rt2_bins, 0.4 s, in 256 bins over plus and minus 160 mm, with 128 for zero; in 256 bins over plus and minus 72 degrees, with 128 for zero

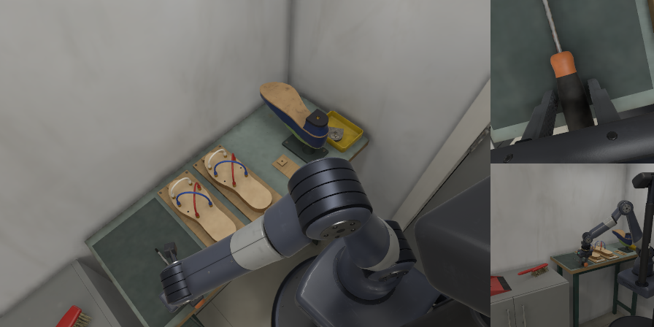R 344 360 20, 24 -1 -97, -3 -100 0, 40. Base. Camera 56 363 884, 43 -35 -83, -70 -71 -7

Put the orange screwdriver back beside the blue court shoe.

0 129 128 126 128 128 128 162 128 128 128
